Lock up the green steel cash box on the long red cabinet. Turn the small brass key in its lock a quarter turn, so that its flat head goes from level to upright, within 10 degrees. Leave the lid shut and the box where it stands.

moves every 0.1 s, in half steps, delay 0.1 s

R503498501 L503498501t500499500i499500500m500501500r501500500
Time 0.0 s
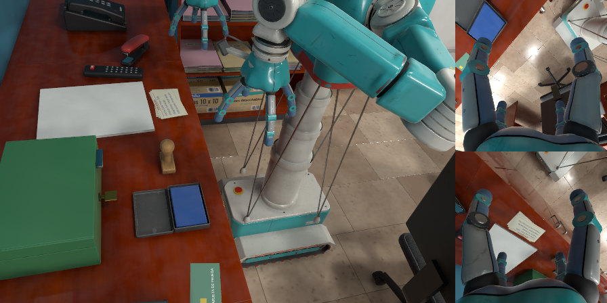C545 R495607468500600499524499403126t500427623i572500623m500572623r428500623e493568540 L526600379499600500476500597126t500573623i573500623m500427623r427500623e589569350

L493500495500496504500t500491500i491500500m500509500r509500500
L476504486502492512500t500488500i488500500m500512500r512500500e509490500
L458512478506488522500t500489500i489500500m500511500r511500500e515488498
L445516472507484528500t500491500i489500500m500511500r511500500
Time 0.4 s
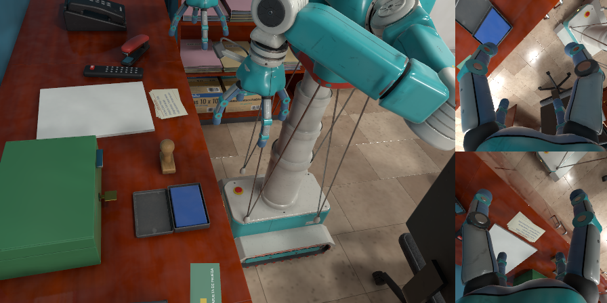C545 R495607468500600499524499403126t500427623i572500623m500572623r428500623e493568540 L520602376490600502471496596110t500562623i562500623m500438623r438500623e591568350

L440520467506480531500t500494500i489500500m500511500r511500500
R500494500 L438524468506480531500t500495500i489500500m500511500r511500500e504530500
L438526471507480533500t500495500i489500500m500511500r511500500e504540500
L438528471507480533500t500494500i489500500m500511500r511500500e503538501
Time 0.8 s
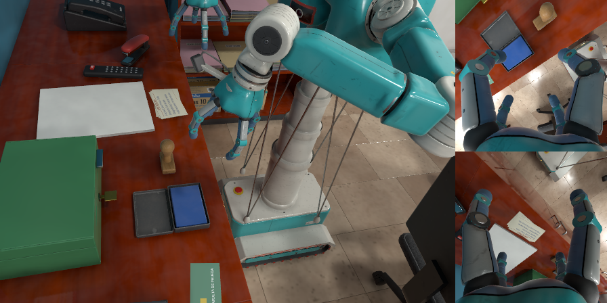C545 R495607468500600499524499403126t500427623i572500623m500572623r428500623e493568540 L504609368464593504458480589088t500554624i548500623m500452623r452500623e592574350

L439528470506480531500t500493500i489500500m500511500r511500500
L441530474506480531500t500492500i488500500m500512500r512500500
L442534475507482533500t500491500i488500500m500512500r512500500
L442538475507482533500t500491500i488500500m500512500r512500500
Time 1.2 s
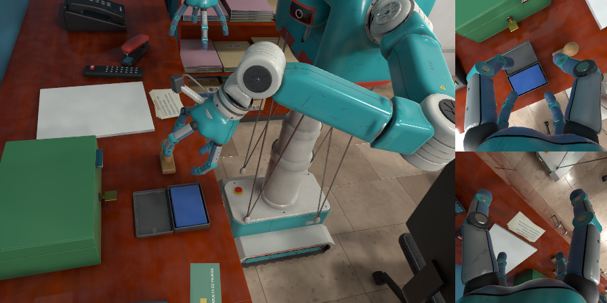C545 R495606468500600499524499403126t500427623i572500623m500572623r428500623e493568540 L491616362445584502453467582069t500545624i537500624m500463624r463500624e591583351

L444542479507480533500t500489500i494500500m500506500r506500500
L446546482507480533500t500488500i494500500m500506500r506500500
L451548486506480531500i498500499m500502499r502500499
L457548490505482529500t500493498i487500496m500513496r513500496
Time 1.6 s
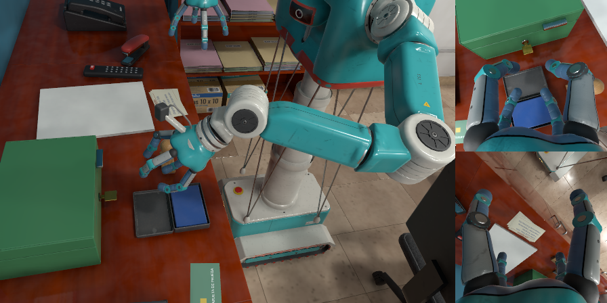C545 R495607468500600499524499403126t500427623i572500623m500572623r428500623e493568540 L478626358427568497451451572048t500532624i529500623m500471623r471500623e590595354

L467542494505486525500t500496500i499500500m500501500r501500500
L477532497504488519500t500493497i491500497m500509497r509500497
L487518498501492511500t500486495i484500493m500516493r516500493
L497506499t500500501i504500501m500496501r496500501
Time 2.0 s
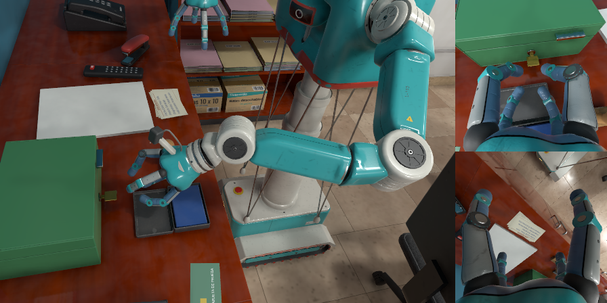C545 R495607468500600499524499403126t500427623i572500623m500572623r428500623e493568540 L472634356419558491452442566030t500524621i520500620m500480620r480500620e588605358

Lt500504502i508500503m500492503r492500503
hold
hold
hold
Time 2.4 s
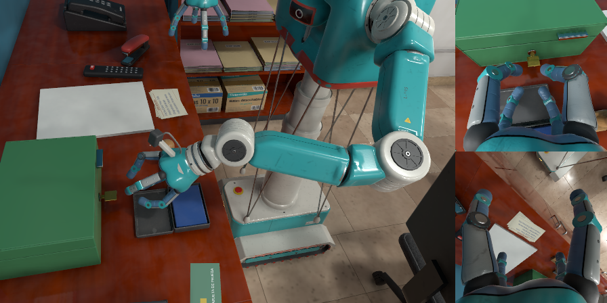C545 R495607468500600499524499403126t500427623i572500623m500572623r428500623e493568540 L472634356419558491452442566041t500528623i527500623m500473623r473500623e588605358

hold
L503492501
hold
hold
hold
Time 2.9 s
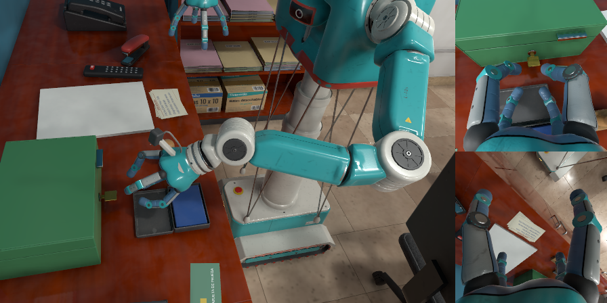C545 R495607468500600499524499403126t500427623i572500623m500572623r428500623e493568540 L472634356419558491452442566042t500528623i527500623m500473623r473500623e589605358

L473512501501500502500
L446526503
L446528503
L463522500t500496500i496500500m500504500r504500500
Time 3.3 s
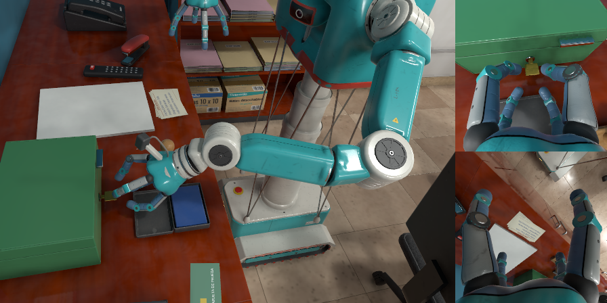C545 R495607468500600499524499403126t500427623i572500623m500572623r428500623e493568540 L464639357418557492452442566042t500528623i527500623m500473623r473500623e580608362

L478514498t500489500i488500500m500512500r512500500
L486506499t500489500i488500500m500512500r512500500
L491504500t500488500i487500500m500513500r513500500
Lt500496500i497500499m500503499r503500499
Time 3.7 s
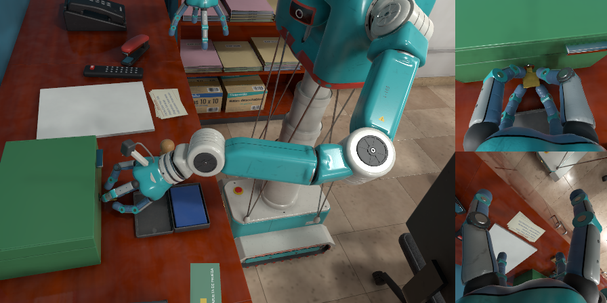C545 R495607468500600499524499403126t500427623i572500623m500572623r428500623e493568540 L459642356418557492452442566017t500515623i516500624m500485624r485500624e576609364

L500498500t500495498i492500496m500508496r508500496
L502498499t500496497i492500495m500508495r508500495
Li492500497m500507497r507500497
Li491500496m500505498
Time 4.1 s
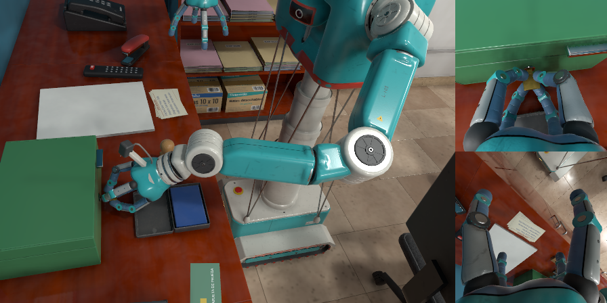C545 R495607468500600499524499403126t500427623i572500623m500572623r428500623e493568540 L459642356418557492452442566010t500513621i514500622m500489621r489500621e576609364

L504496500496502500500t500495498i489500495m500507497r507500497
L503496501476516498500t500494498i488500494m500508496r508500496
L503496501454532496500i487500493m500509495r509500495
L504496500439544493500t500493497i486500493m500510495r510500495
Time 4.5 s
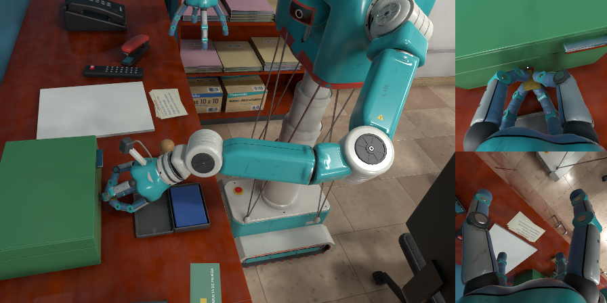C545 R495606468500600499524499403126t500427623i572500623m500572623r428500623e493568540 L459642356418557491461456581009t500512622i512500622m500490621r490500621e576606363

L505498502429550492500t500492496i486500492m500511494r511500494
L504498502427552493500
L504498502426552491500
L504498502426554491500
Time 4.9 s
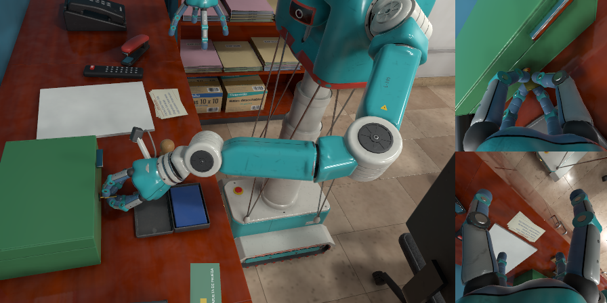C545 R495606468500600499524499403126t500427623i572500623m500572623r428500623e493568540 L459641356418557491495508600005t500510621i511500622m500492620r492500620e575598359

L504500502426552491500
L505500502433548492500
L505498502446540494500
L505498502468524495500t500495497i490501495m501509495
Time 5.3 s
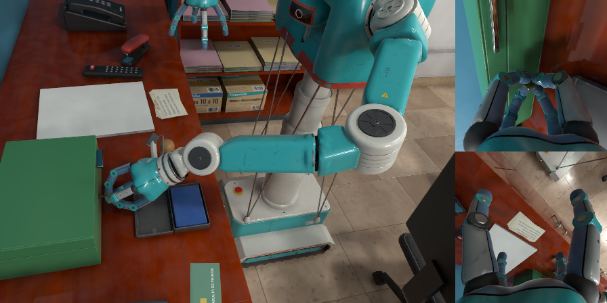C545 R495606468500600499524499403126t500427623i572500623m500572623r428500623e493568540 L459641356418557492529553579004t500510621i509500621m500492620r493500620e573591358

L505498502487508498500
hold
hold
Lt500496497i492501495m501507496r506501496
L505498502t500499499i497500499m500502499r502500499
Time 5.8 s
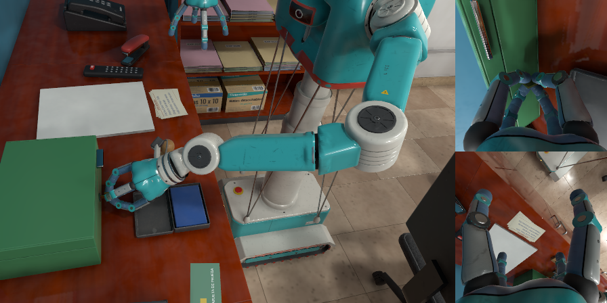C545 R495606468500600499524499403126t500427623i572500623m500572623r428500623e493568540 L459641356418557491532558575005t500510621i510500621m500492620r493500620e573591357

L508496502t500501500i501500500m500499500r499500500
L510494501t500502500i502500500m500498500r498500500
L517488502t500503500i503500500m500497500r497500500
L527476503t500504500i504500500m500496500r496500500
L539458503t500514501i515500501m500486502r485500502
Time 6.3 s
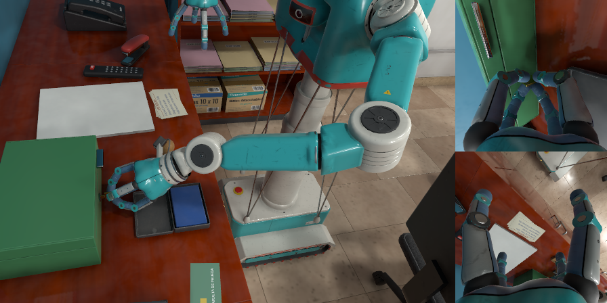C545 R495606468500600499524499403126t500427623i572500623m500572623r428500623e493568540 L462640356418557491532557575011t500513621i512500622m500489620r490500620e576589356

L544442505i516500500m500485502r484500502
L541428504t500510501i512500501m500487502r486500502
L537420504t500504501
L527428503m500496501r496500501
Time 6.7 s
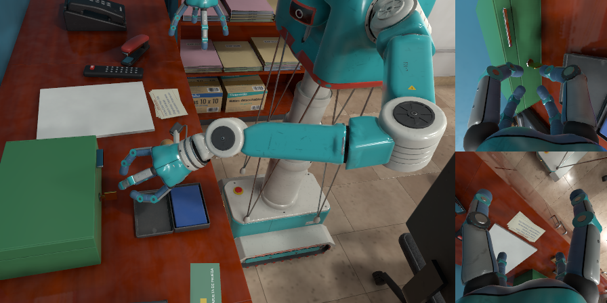C545 R495606468500600499524499403126t500427623i572500623m500572623r428500623e493568540 L471627357418557491532558575038t500526623i526500622m500475622r476500622e586580351

L517444502
L508468502
hold
Lr499500500
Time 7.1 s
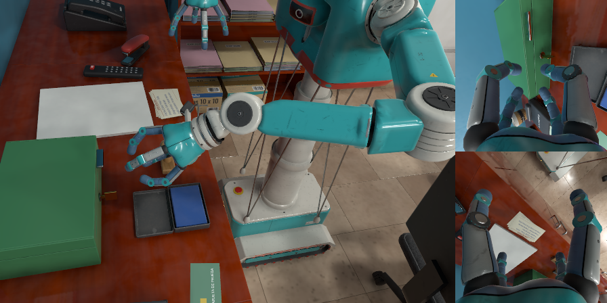C545 R495607468500600499524499403126t500427623i572500623m500572623r428500623e493568540 L474618358418557491532557575041t500527623i527500623m500473623r473500623e588575350

hold
hold
hold
hold
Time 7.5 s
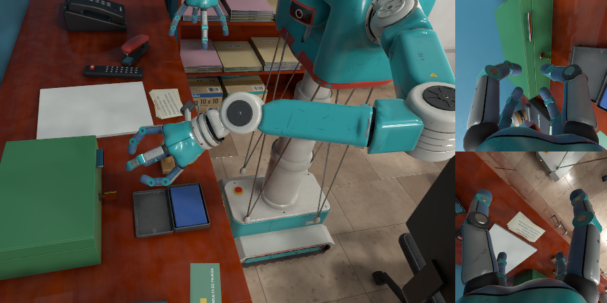C545 R495607468500600499524499403126t500427623i572500623m500572623r428500623e493568540 L474618358418557491532557575041t500527623i527500623m500473623r472500623e588575351

hold
hold
hold
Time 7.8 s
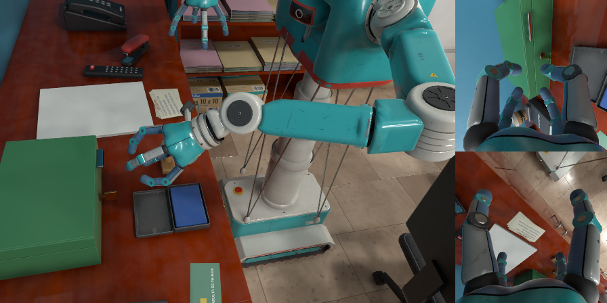C545 R495607468500600499524499403126t500427623i572500623m500572623r428500623e493568540 L474618358418557491532557575041t500527623i527500623m500473623r472500623e588575351

hold
hold
hold
hold
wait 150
done
